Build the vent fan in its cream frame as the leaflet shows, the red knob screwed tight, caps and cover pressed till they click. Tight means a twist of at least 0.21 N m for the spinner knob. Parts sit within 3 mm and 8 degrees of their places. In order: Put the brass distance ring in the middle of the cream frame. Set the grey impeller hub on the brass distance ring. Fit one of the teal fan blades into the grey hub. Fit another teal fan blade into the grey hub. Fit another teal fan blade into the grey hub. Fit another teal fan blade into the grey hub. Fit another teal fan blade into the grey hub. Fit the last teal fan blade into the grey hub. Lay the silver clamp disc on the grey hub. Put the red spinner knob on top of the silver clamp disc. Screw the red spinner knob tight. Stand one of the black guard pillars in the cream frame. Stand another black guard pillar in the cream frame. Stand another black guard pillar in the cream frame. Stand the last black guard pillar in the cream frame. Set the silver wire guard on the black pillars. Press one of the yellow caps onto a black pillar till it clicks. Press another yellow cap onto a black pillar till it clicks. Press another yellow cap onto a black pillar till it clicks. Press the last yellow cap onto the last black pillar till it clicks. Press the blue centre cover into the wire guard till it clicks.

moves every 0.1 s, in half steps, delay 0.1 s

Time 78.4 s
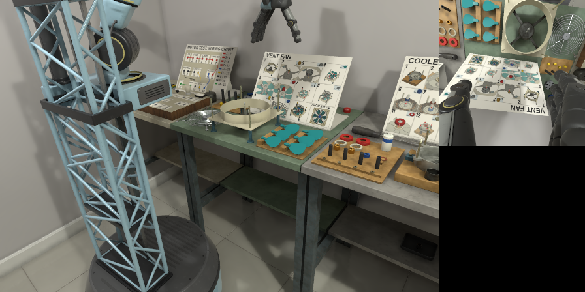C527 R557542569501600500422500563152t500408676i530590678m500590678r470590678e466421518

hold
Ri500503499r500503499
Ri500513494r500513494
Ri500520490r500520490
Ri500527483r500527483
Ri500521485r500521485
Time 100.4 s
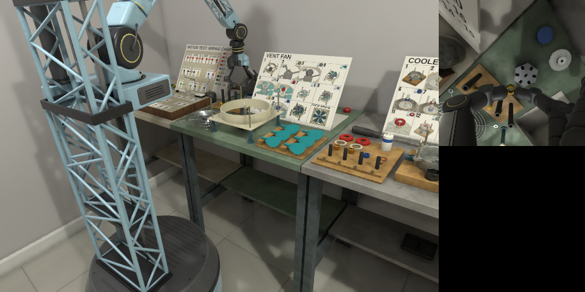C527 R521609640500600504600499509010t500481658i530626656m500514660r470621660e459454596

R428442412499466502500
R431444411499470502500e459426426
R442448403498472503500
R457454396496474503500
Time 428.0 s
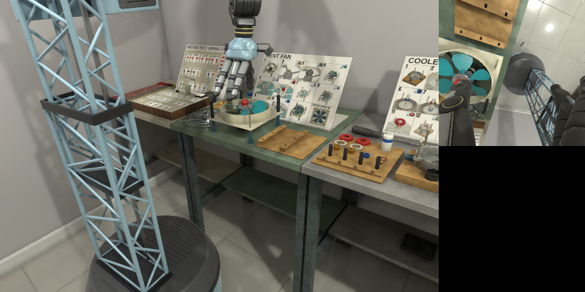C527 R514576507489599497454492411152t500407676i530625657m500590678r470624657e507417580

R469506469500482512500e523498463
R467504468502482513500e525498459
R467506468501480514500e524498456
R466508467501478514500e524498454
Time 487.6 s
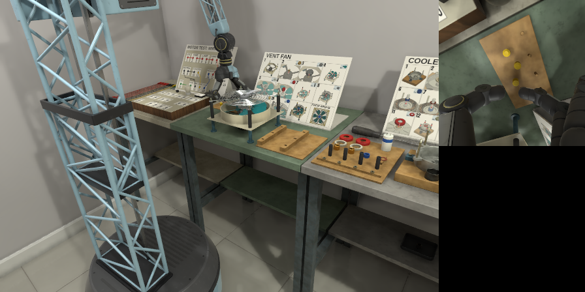C527 R506620616500600500593501536022t500476658i530623658m500522660r470625657e468442623

hold
hold
hold
hold
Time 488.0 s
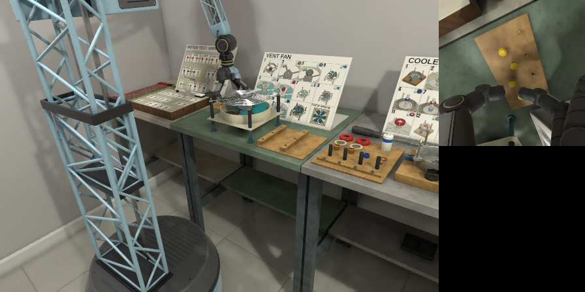C527 R507621616500600500593500537022t500476658i530623658m500522660r470625657e468443623

R503518499
R503532499
R503536499
R502526501
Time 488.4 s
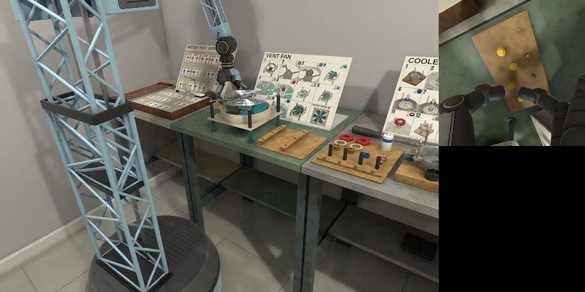C527 R508624616500600500593500537022t500476658i530623658m500522660r470625657e469446623

R500514500
hold
hold
hold
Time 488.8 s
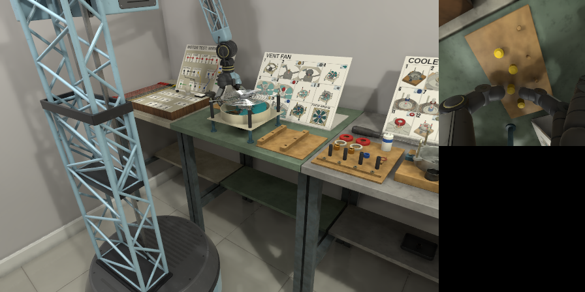C527 R508628616500600500593500537022t500476658i530623658m500522660r470625657e470449623

Rt500502500i500501499m500498500
Rt500505500m500495500
hold
Rt500504500i500502498m500495500
Rt500503500m500495500
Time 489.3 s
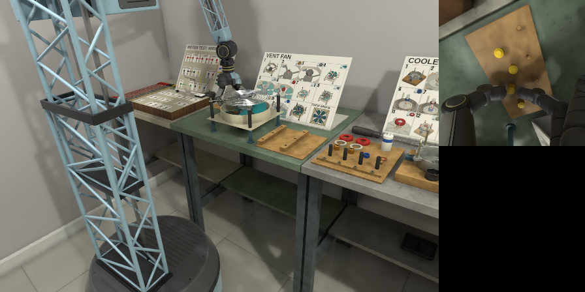C527 R508628616500600500593500537015t500479658i530623659m500518660r470625657e470449622

Rt500503500m500495500
Rt500504500m500495500
Rt500500499i500502498m500499499
Rt500501498i500500499m500496497r500496503
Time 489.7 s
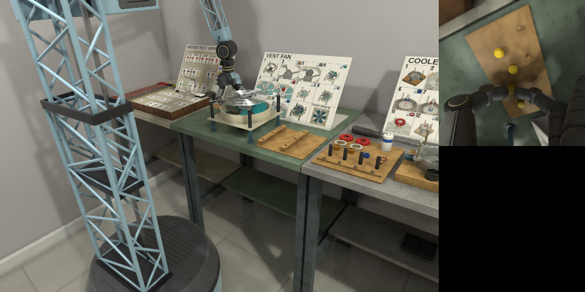C527 R508627616500600500593500537008t500482659i530622659m500514661r470625657e470449622

Ri500497502r500493506
Rt500503498i500496503m500495498r500493506
Rt500503499i500498502r500492506
Ri500499500r500492506
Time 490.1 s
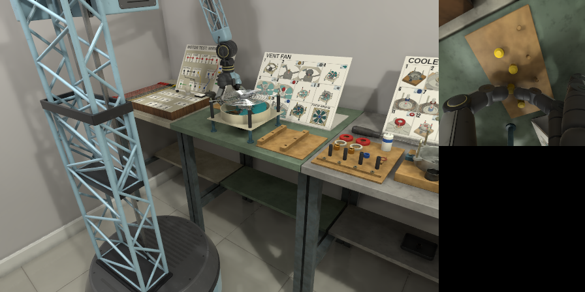C527 R508627616500600500593500537007t500482657i530614666m500513659r470618663e470449622

Rt500504499i500499501m500495498r500492506
Rt500504498i500496503m500494497r500492505
R500498500i500493505r500492505
R501482498i500496503r500493504e498484499
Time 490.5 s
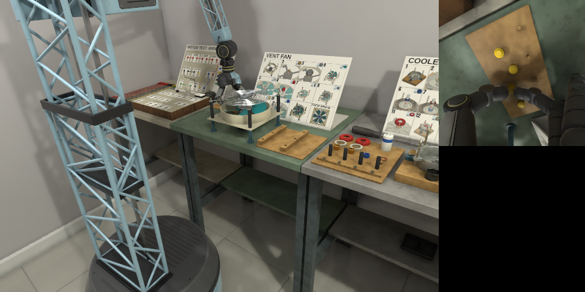C527 R508627616500600500593500537007t500482658i530612668m500513659r470607670e470449622

R498460495500498500500i500498501r500493504e491462500
R496430479502494501500e499432490
R493410459502490501500i500499500r500495502
R500398443500486500500i500496502
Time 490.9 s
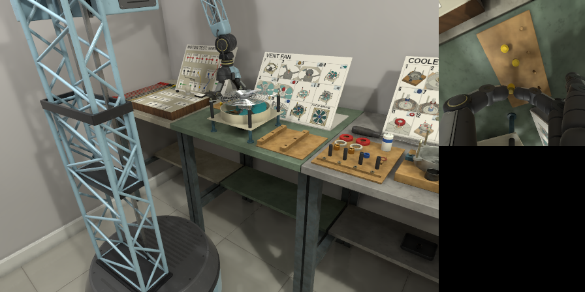C527 R507617613500600500592500539007t500482658i530608670m500513659r470600674e470441622

R510398432499484502500i500494503r500497501
R530400430499486502500i500494503r500497501e508412465
R549408429499488502500i500494503
R567426425499490502500i500494503
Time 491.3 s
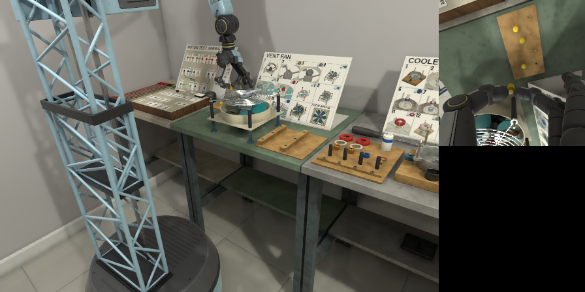C527 R511597600501600501588499548007t500482658i530601673m500513659r470596676e473421614

R581444421499490502500
R591466416497490501500i500496502e547490462
R592480414497490501500e553506463
R588492412499492502500e560514458
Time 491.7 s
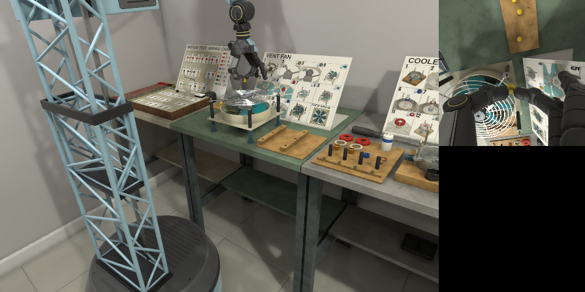C527 R527586583500600500584500555007t500482658i530596676m500513659r470595676e481412605

R589494410500492500500e567518450
R589494406500492500500e562514450
R586494408500492500500e561516449
R575498418501492498500e554520452
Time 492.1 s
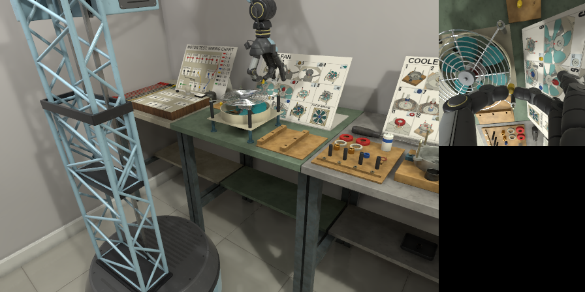C527 R546585564499600500580501560007t500482658i530595676m500513659r470595676e493415595

R563506432499494497500e546522459
R540518458e537526470
R518526480500498500500e525526484
R505520496
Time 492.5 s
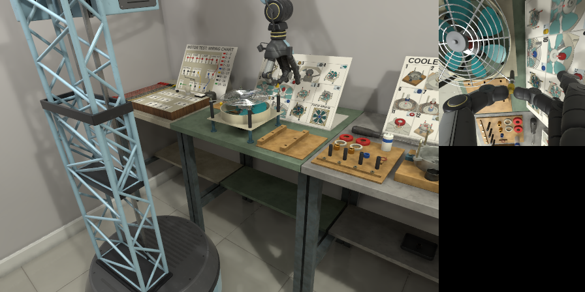C527 R557587552500600500578500563007t500482658i530595676m500513659r470595676e503420587

hold
hold
hold
R503504499t500505498m500492497
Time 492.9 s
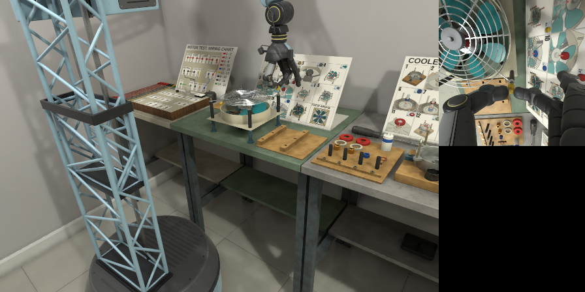C527 R557589552500600500578500563007t500482658i530595676m500513659r470595676e505422586

R504508500t500507497i500500499m500490495
R503510499t500507496m500489494
R502508501t500508496m500488494
R500508500
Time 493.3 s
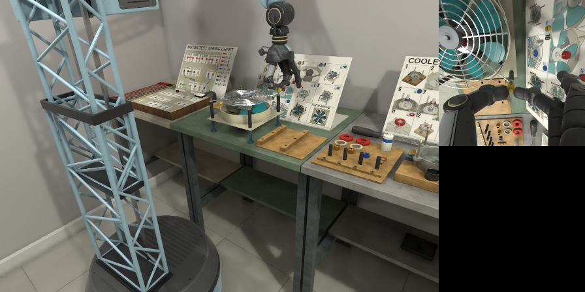C527 R557590552500600500578500563007t500482658i530595676m500513660r470595676e505423586

R500510500i500500501
R500512500
R500514500
R500512500
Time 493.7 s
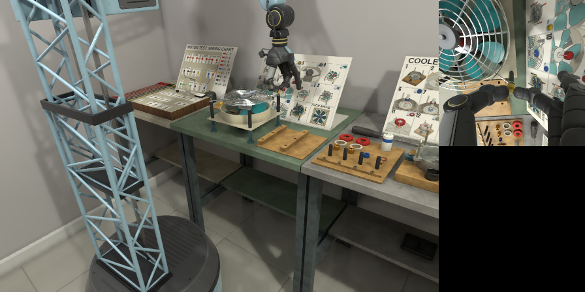C527 R557593552500600500578500563007t500483658i530595676m500513660r470595676e506425586

R500512500
R500512500
R500514500
hold
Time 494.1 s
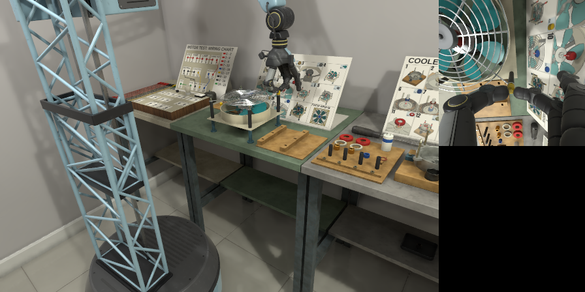C527 R557594552500600500578500563007t500482658i530595677m500513660r470595676e507426585

hold
R500506500t500504498m500494497
R500500500t500500501m500499500
Rt500499500m500501500
R500500500
Rt500498500m500502500
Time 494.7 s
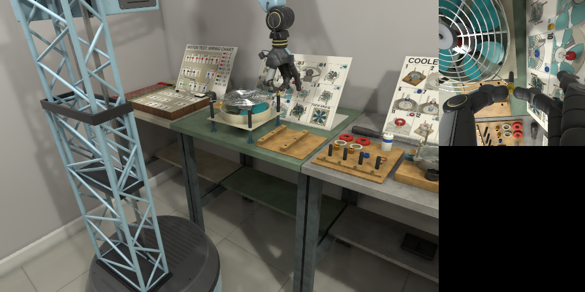C527 R557594552500600500578500563008t500482658i530595677m500513660r470595676e507426585

Rt500498500m500502500
Rt500494500i500502499m500505500r500502499
R499496502i500515491m500508500r500514492
R496482503i500521488r500520489
R492468507t500499500i500522486r500518489e482476511
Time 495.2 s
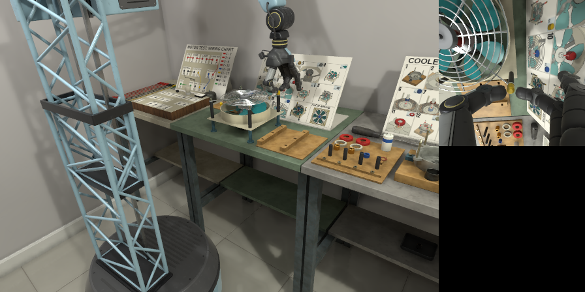C527 R557594552500600500578500563017t500477658i530599674m500518660r470599674e507426585

R471468523500498500500i500515489r500513491e469468522
R445478545500496500500r500511492e460466530
R418494564500494500500i500504496r500508494e454468536
R404500577500494500500i500503497
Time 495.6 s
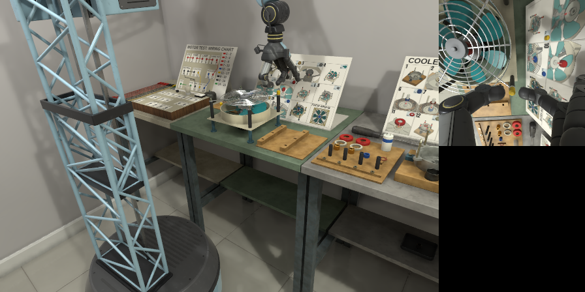C527 R554588555500600500577500564023t500476658i530621660m500522660r470618662e502419588

R397502582499494502500i500503497r500501499
R397500582499494502500i500503497e443472541
R397504582500492500500i500505496e442478543
R398510585500492500500r500503498
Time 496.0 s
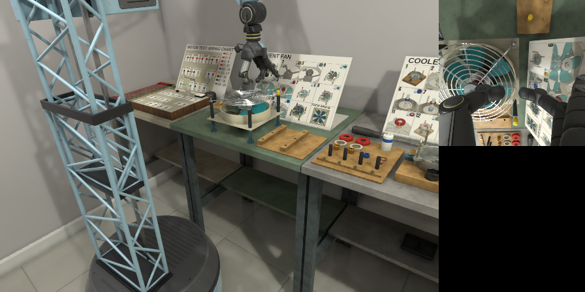C527 R532588573500600500574500567023t500476658i530621660m500522660r470623659e491413596

R405522587
R415538590499496502500i500501499r500502498
R428556592499496502500e456544553
R439566597500496500500e457558556
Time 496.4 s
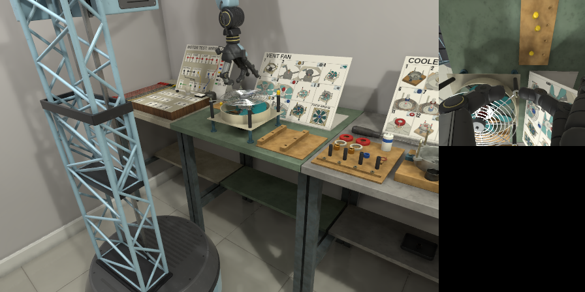C527 R512593591500600500571500570023t500476658i530625657m500522660r470625657e481413605

R451572599e458566554
R462574600501498498500e450574557
R470576602502496501500e443582557
R474574600e435584555
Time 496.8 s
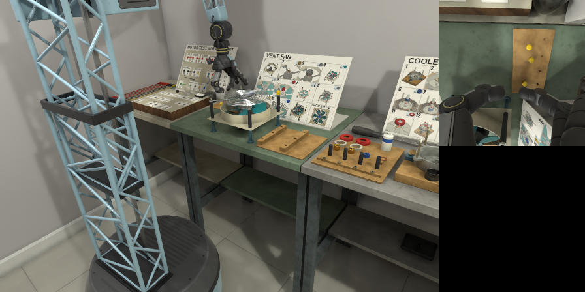C527 R502607611500600499570501571023t500476658i530625657m500522660r470625657e471426617

R480560581e442568543
R484544557e459550528
R494522531e485522510
hold
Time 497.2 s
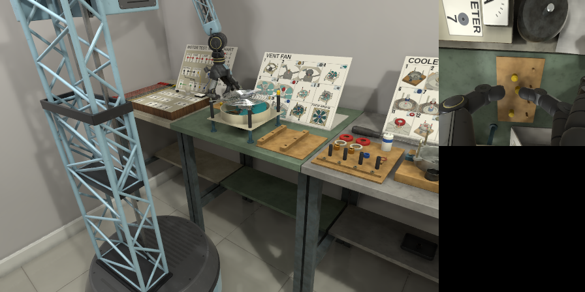C527 R497620628499600499569501572023t500476658i530625657m500522660r470625657e457442627

R502498501501500498500
hold
R500500500
R502504501
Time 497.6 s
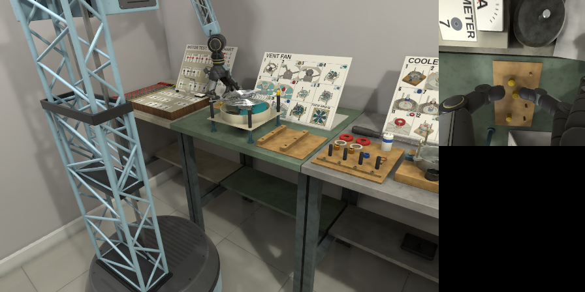C527 R497621629500600500569500572023t500476658i530625657m500522660r470625657e457443628

R502516501
R499530502
R499534502
R498528499
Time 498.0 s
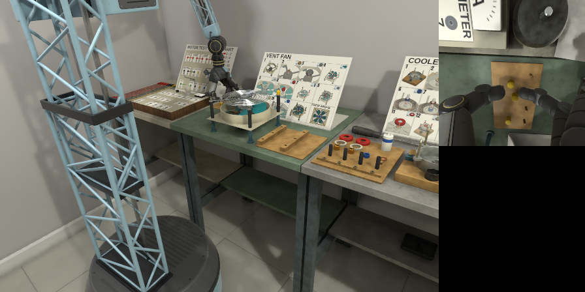C527 R497624630500600500569500572023t500476658i530625657m500522660r470625657e457446628

R500514500
hold
hold
hold
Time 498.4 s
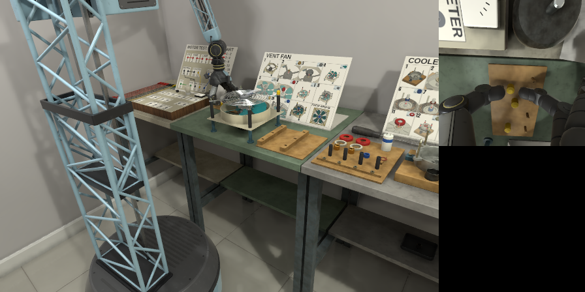C527 R497628630500600500569500572023t500476658i530625657m500522660r470625657e459449628

Rt500503500m500497500
Rt500505500m500495500
hold
Rt500504500m500495500
Rt500503500m500495500
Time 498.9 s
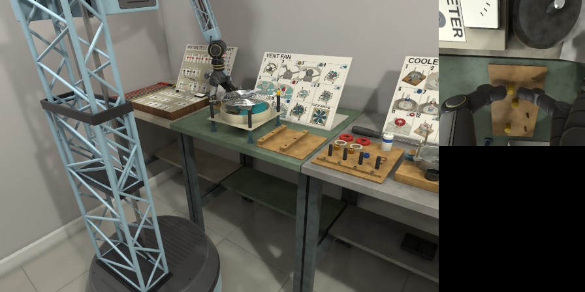C527 R497628630500600500569500572016t500479658i530625657m500519660r470625657e459449628

Rt500503500m500495500
Rt500504500m500495500
Rt500500499i500499501m500498499r500499501
Rt500501498i500496504m500496497r500495504
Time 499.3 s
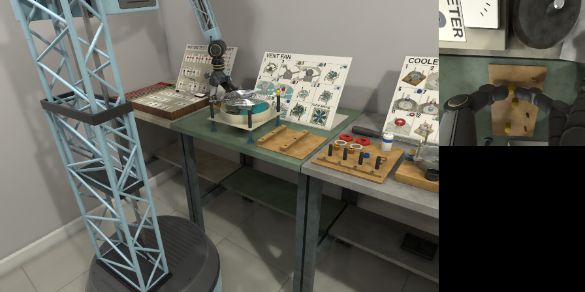C527 R497627630500600500569500572008t500482659i530625657m500514661r470625657e459449628

Ri500493506r500493506
Rt500503499i500493506m500495498r500493506
Ri500495504r500492506
Rt500504499i500497502r500492506
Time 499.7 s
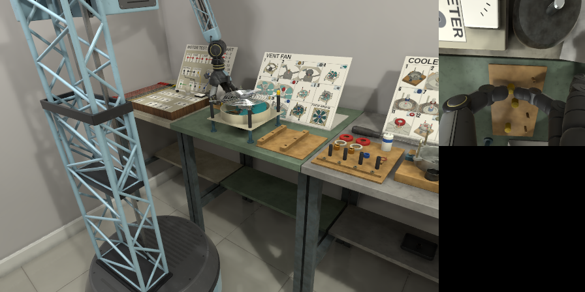C527 R497627630500600500569500572007t500482658i530616664m500513659r470618663e459449628

Rt500504498i500497502m500495498r500492506
Rt500505498i500497502m500494498r500492505
R500490500i500499501r500492505
R501470498
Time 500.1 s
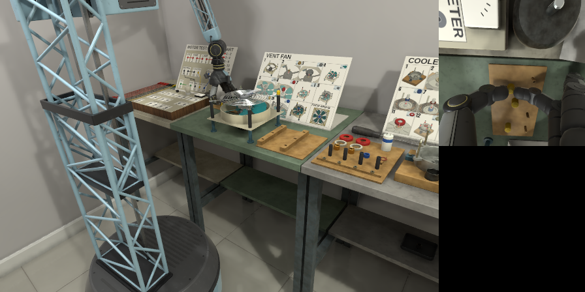C527 R496627630500600500569500572007t500482658i530608670m500513660r470607670e459449628

R511448485i500501499m500494497r500493504e505450491
R524430461e523432479
R536422435i500499501e546420464
R546418418i500496502r500497501e556416453
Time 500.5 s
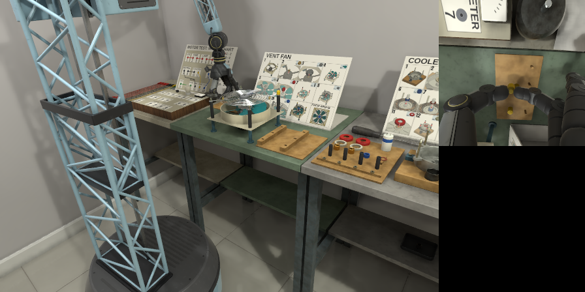C527 R499616625500600500569500573007t500482658i530608670m500513660r470600674e461439626

R551418409e553418450
R553418406r500498501e548422447
R553420406i500496502r500497501e545428445
R554422404i500495503e537432447
